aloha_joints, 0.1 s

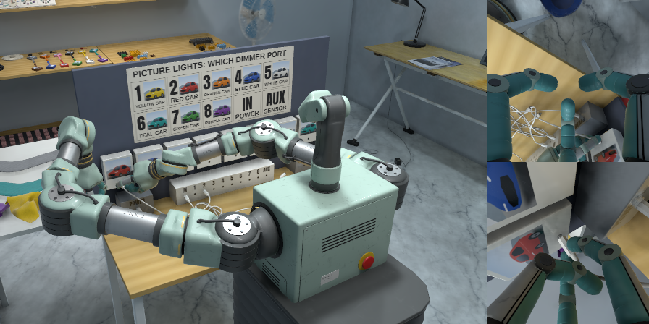R joints 96 -16 -112 56 -139 42 108, 684 256 128, 71 45 -54, -70 42 -57, 20, tips 0 29 102, 6 4 146, -16 8 151. L joints 104 56 -92 83 -127 124 44, 524 408 169, 0 0 -100, 50 87 0, 28, tips 0 22 132, 19 -11 132, -19 -11 133. Torso joints 278. Base. Camera -666 623 924, 76 -45 -47, -51 -86 0
[1.809, 0.979, -1.607, 1.448, -2.223, 2.169, 0.765, 0.20, 0.000, 0.022, 0.132, 0.019, -0.011, 0.132, -0.019, -0.011, 0.133, 1.668, -0.271, -1.953, 0.980, -2.433, 0.734, 1.884, 0.14, 0.000, 0.029, 0.102, 0.006, 0.004, 0.146, -0.016, 0.008, 0.151, 0.278, 0.000, 0.000, 0.000]

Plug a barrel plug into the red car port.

[1.809, 0.978, -1.607, 1.446, -2.223, 2.169, 0.764, 0.20, 0.000, 0.022, 0.133, 0.019, -0.011, 0.132, -0.019, -0.011, 0.132, 1.661, -0.270, -1.954, 0.962, -2.427, 0.724, 1.873, 0.03, 0.000, 0.028, 0.102, -0.002, 0.002, 0.142, -0.007, 0.004, 0.148, 0.278, 0.000, 0.000, 0.000]
